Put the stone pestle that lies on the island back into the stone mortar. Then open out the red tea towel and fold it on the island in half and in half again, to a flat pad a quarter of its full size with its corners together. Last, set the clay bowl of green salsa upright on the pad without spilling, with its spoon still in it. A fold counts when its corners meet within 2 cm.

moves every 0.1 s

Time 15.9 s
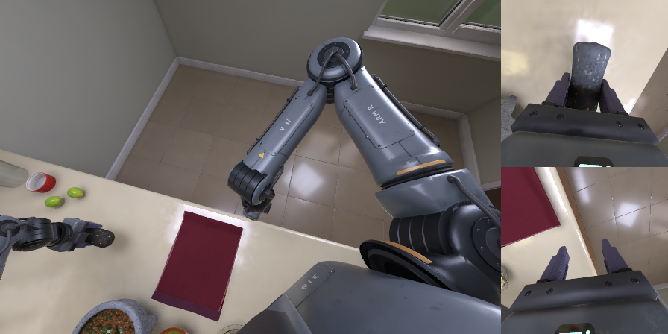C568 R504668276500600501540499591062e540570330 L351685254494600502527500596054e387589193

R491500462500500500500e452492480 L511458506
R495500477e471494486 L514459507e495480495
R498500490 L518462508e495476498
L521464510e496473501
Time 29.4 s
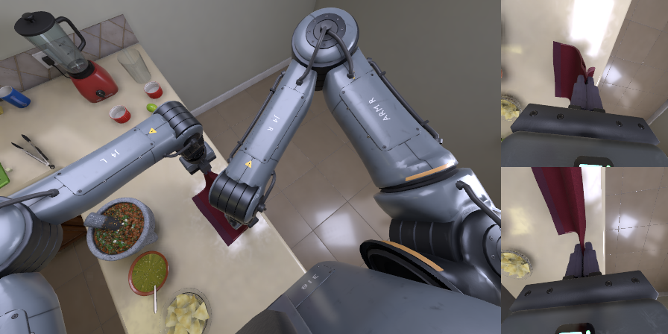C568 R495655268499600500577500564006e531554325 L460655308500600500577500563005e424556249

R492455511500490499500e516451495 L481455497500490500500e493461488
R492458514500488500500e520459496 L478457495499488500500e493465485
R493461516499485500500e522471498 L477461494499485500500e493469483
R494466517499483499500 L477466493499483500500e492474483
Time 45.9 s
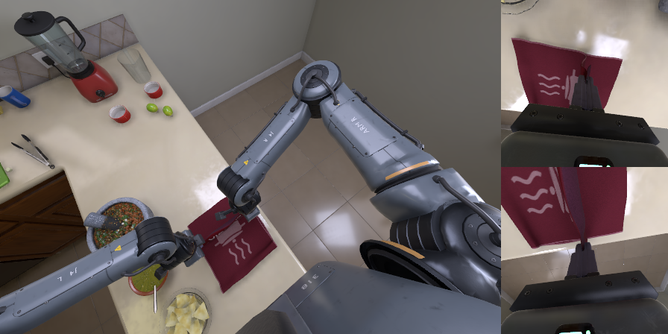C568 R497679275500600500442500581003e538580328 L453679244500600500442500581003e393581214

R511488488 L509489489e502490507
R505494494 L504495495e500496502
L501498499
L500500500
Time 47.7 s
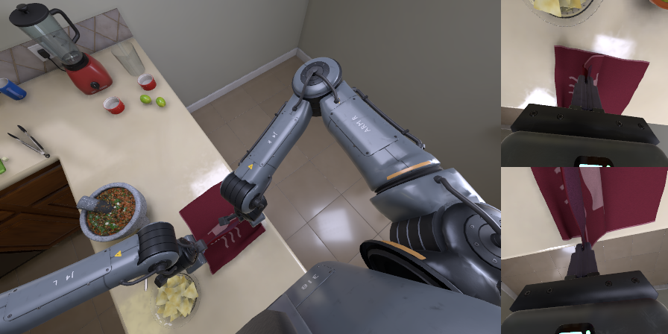C568 R500676272500600500443500582003e535579331 L456676241500600500442500582003e391579218

B440500498
B436501498
B434501497
B434501497
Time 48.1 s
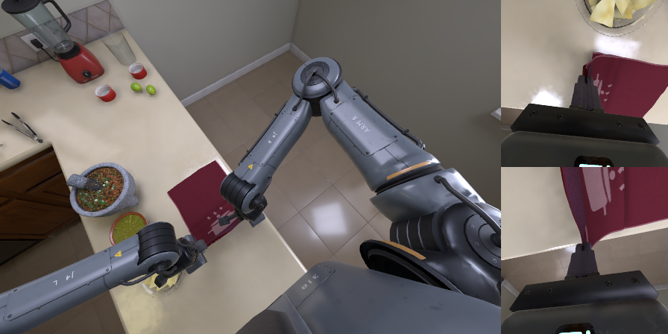C568 R500676272500600500443500582003e535578331 L456676241500600500442500582003e391579219

B435501498
B438501498
B443501498
B449500498
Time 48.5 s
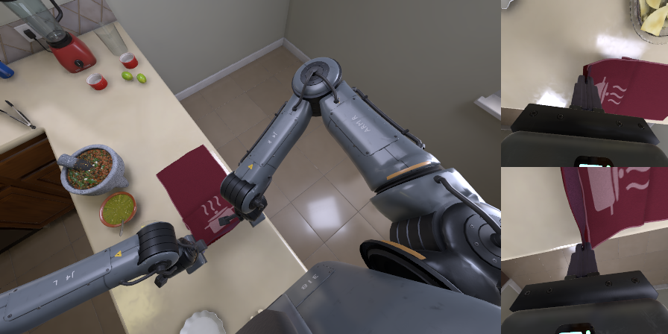C568 R500676272500600500443500582003e535578331 L456676240500600500442500582003e391579218

B456500498
B464500499
B473501499
R499500501 B483501499
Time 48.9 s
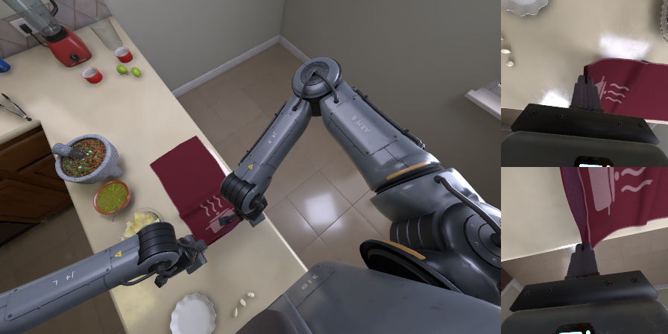C568 R500676271500600500443500582003e536578329 L456676240500600500442500582003e392579216

B493500500
hold
hold
hold
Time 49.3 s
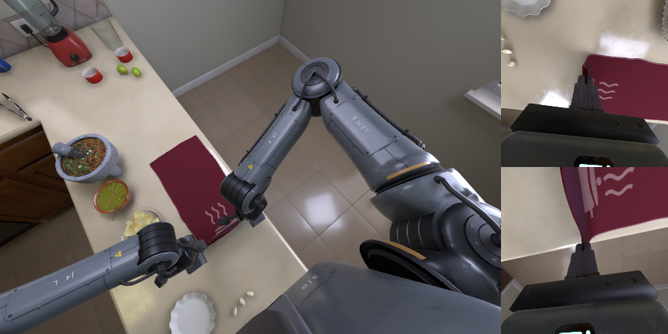C568 R500676272500600500443500582003e537579328 L456676241500600500442500582003e393579216

hold
hold
hold
R504508494 L504508494
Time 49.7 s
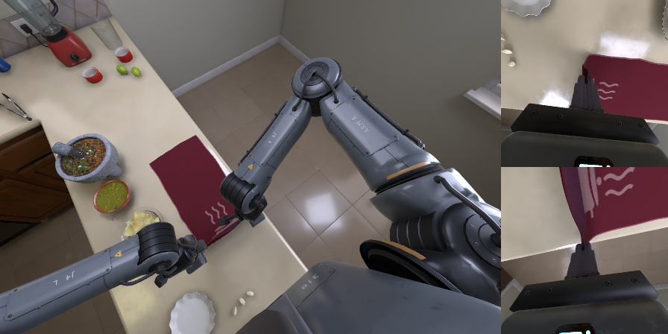C568 R500676271500600500443500582003e537579328 L456676240500600500442500582003e393579216

R508517487 L509517487
R513526480500499500500 L514526478500499500500
R516532476 L517532474
R518535473500499500500 L519535472
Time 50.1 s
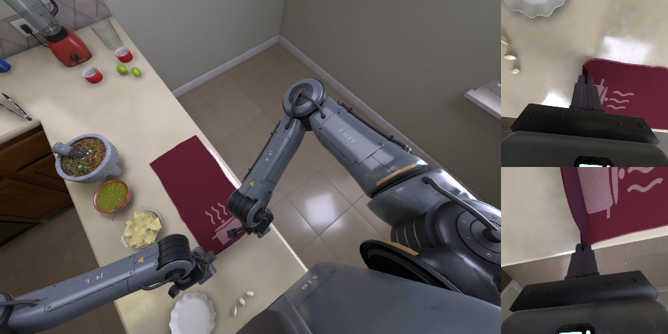C568 R506688262500600500442500581003e534589325 L462689231500600500442500581003e395589216

R518535473500499500500 L519535472500499500500
R516532475 L517532474e510529497
R514529478500499501500 L516529477e510525496
R512524482 L513524482e508521495
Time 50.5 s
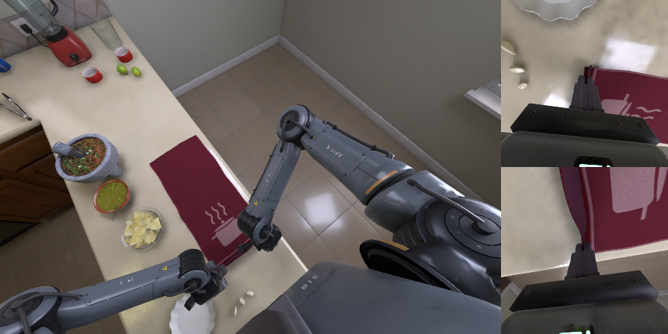C568 R513703252500600500441500581003e532603318 L470703220500600500441500581003e400602214

R511519485 L511518485
R508513489 L507513489
R506508493500500500540 L505509493500500500540e502512490
R503504497500500500540 L503504496500500500540
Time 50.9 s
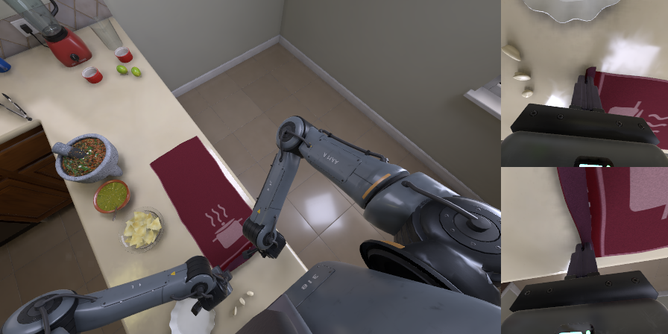C568 R517708247500600500441500581003e532609315 L473708215500600500441500581003e402609212

R501501499500500500540 L501501498500500500540
R500500500500500500540 L500500501500500500540
R500500500500500500540 L500500500500500500540
R500500500500500500540 L500500500500500500540
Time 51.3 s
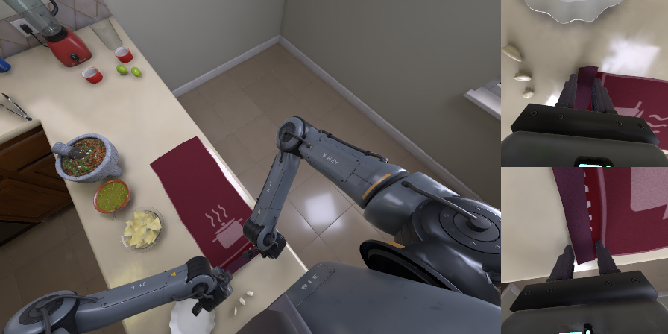C568 R517708247500600500441500581043e532609315 L473708215500600500441500581038e403610211

R500500500500500500533 L500500500500500500540
L500500500500500500532
hold
L500500500
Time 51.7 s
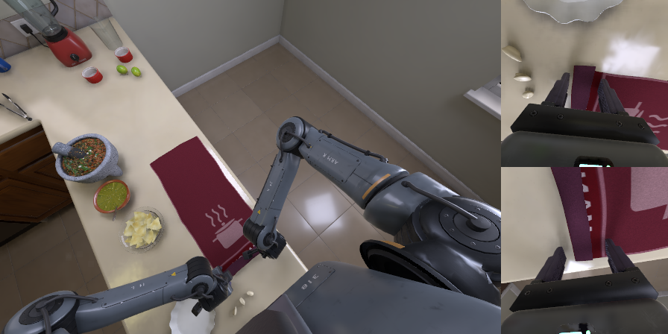C568 R517708247500600500441500581074e532609315 L473708215500600500441500581062e403610211

hold
hold
R500499500 L500499500
R500494500 L500494500
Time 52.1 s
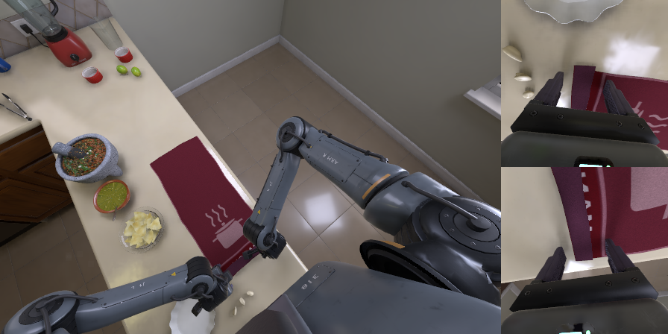C568 R517708247500600500441500581074e532609315 L473708215500600500441500581075e403610211

R499489501 L500488501
R498484501 L499483502
R498481503500500499480 L498481502500500500479
R496484505499500499500 L496485505
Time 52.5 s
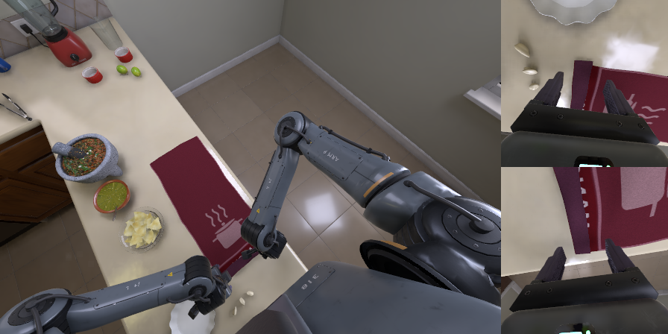C568 R516701248500600500441500581074e531606316 L473701216500600500441500581075e402607212

R494491508499500500460 L494491509499500499460
R493496510499500499460 L493497510499500499460
R492500511499500499460 L491500511499500499460
R492504511499500499460 L492504511499500499460
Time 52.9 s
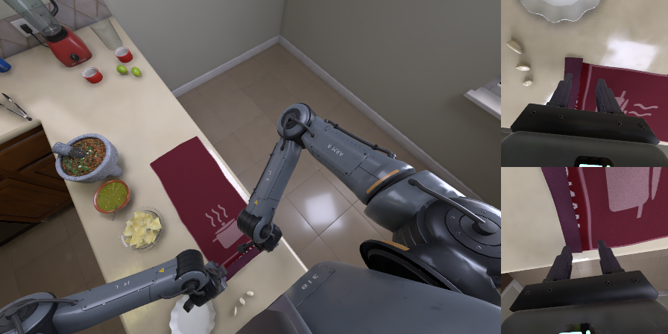C568 R513699253501600498441502581042e532602319 L469699221501600498441502581038e399603212

R493507509499500500464 L494508509499500500468
R496513505500500500500 L496513505
R499518502 L498517502e501505498
R499519500 L499519500
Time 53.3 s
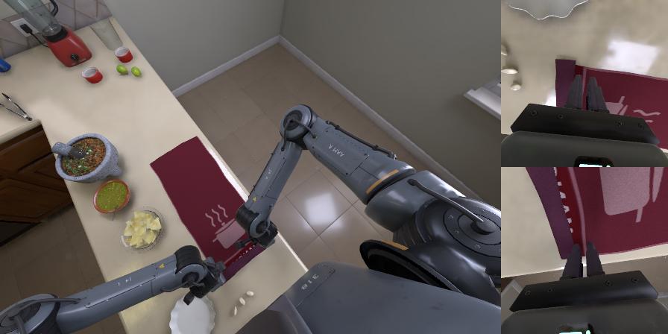C568 R511704254502600498441503580013e534603319 L467704222501600498441503581014e399604211

R500517501 L500517501
R501513500 L501513500
R500508500 L500509499
R500504500 L500504500
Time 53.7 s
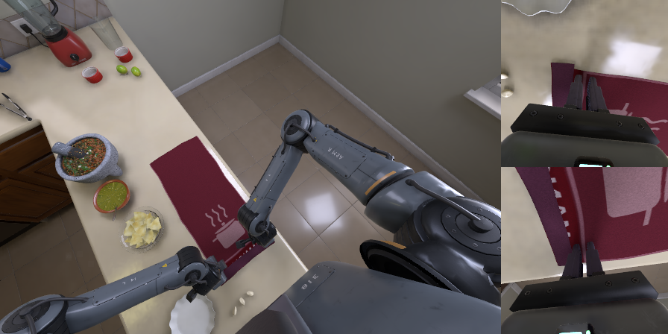C568 R511710255502600498441502580013e535606318 L467710223501600498441503581013e400607210

R500501500500500500516 L500501500500499500516
R502501497 L502501497
R504501494500500500532 L504501494500500499532
R507501491 L506501491
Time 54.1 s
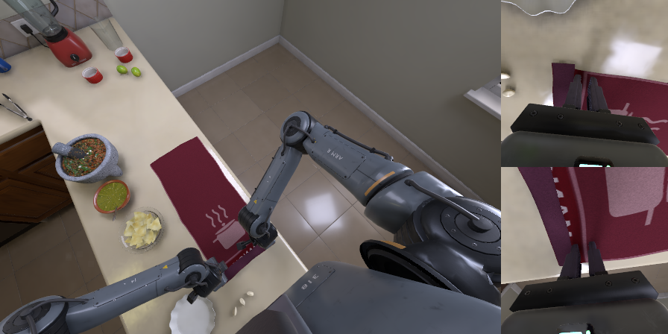C568 R512710253501600498441502580025e535607317 L469710221502600498441503580023e400608209

R507501491499500500540 L506501490500500500540
R506501493500500500529 L506502492500500500531
R505502494500500500531 L505502493500500500533
R505502493 L505502493
